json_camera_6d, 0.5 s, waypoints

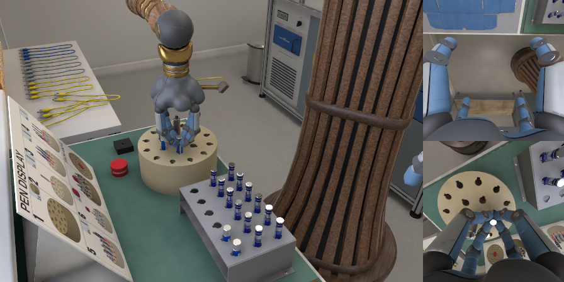R -82 -7 967, -1 83 56, -67 41 -62, 11, tips 0 -15 178, 15 0 178, 0 15 178, -16 0 178. L 391 69 505, -1 83 56, -95 -19 26, 195, tips 0 110 179, 110 0 179, 0 -110 179, -110 0 179. Camera 1482, 1 -83 -56
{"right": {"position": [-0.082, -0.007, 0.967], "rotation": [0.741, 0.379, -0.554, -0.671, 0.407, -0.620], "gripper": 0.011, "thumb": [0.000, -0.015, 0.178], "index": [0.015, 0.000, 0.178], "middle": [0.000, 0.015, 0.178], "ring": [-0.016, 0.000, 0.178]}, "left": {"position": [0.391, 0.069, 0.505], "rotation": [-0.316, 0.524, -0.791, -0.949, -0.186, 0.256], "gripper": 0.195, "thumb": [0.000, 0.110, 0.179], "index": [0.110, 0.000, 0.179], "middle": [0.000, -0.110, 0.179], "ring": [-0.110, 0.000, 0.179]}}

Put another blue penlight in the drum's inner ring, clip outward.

{"right": {"position": [-0.082, -0.009, 0.966], "rotation": [0.741, 0.379, -0.554, -0.671, 0.406, -0.620], "gripper": 0.015, "thumb": [0.000, -0.018, 0.178], "index": [0.018, 0.000, 0.178], "middle": [0.000, 0.018, 0.179], "ring": [-0.018, 0.000, 0.179]}, "left": {"position": [0.391, 0.069, 0.505], "rotation": [-0.316, 0.524, -0.791, -0.949, -0.186, 0.256], "gripper": 0.195, "thumb": [0.000, 0.110, 0.179], "index": [0.110, 0.000, 0.179], "middle": [0.000, -0.110, 0.179], "ring": [-0.110, 0.000, 0.179]}}
